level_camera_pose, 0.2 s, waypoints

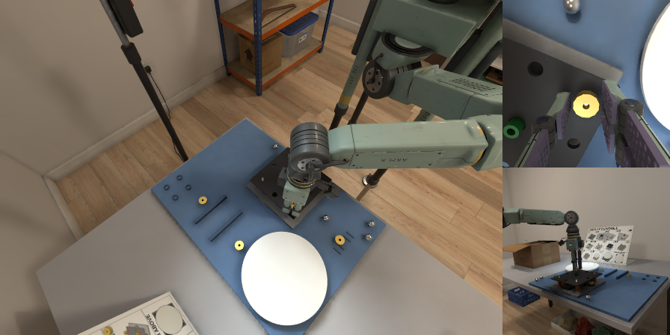R 88 582 243, 0 100 0, -38 0 -92, 31. Base. Camera 666, -4 85 52, 100 4 0
R522645311500600500462500408031 B500500500

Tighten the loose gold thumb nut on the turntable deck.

R522645311500600500460500408031
